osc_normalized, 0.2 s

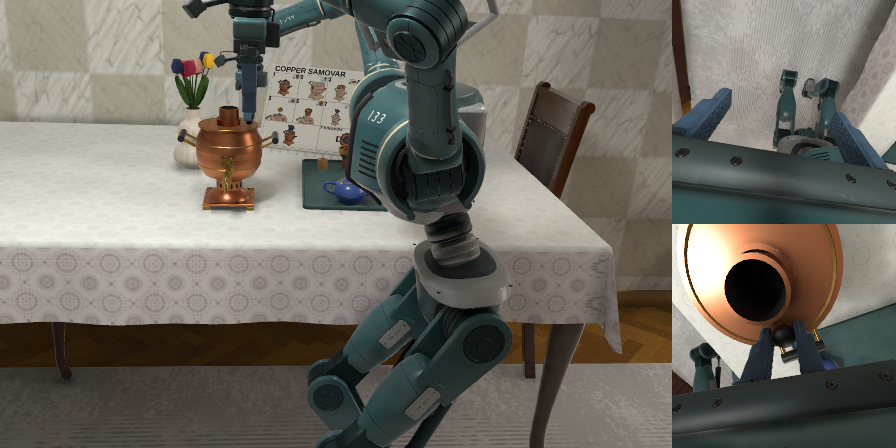R 364 -524 1024, 0 0 -100, -21 -98 0, 24. L 351 224 1230, 0 0 -100, 0 -100 0, 110. Base. Camera 334 1353 1466, -11 -92 -37, -99 9 5

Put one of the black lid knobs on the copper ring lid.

[0.000, 0.000, 0.000, -0.008, 0.006, -0.228, 0.64, 0.000, 0.000, 0.000, 0.000, 0.000, 0.000, -1.00, 0.000, 0.000, 0.000]
